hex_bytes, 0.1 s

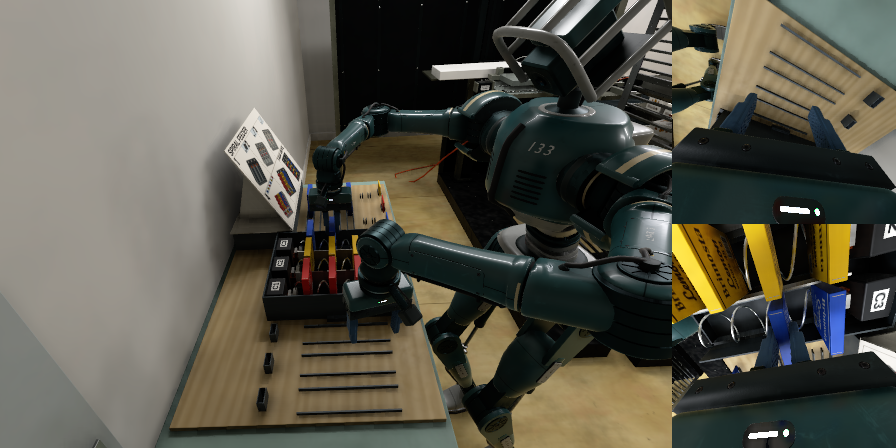R -37 550 815, 0 100 -1, -100 0 -1, 15. L 45 529 440, -4 100 5, -96 -3 -26, 72. Base. Camera 678, -3 55 84, 100 5 0

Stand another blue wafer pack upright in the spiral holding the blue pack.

7FF801823800800800E5080080080080080080058F800800800
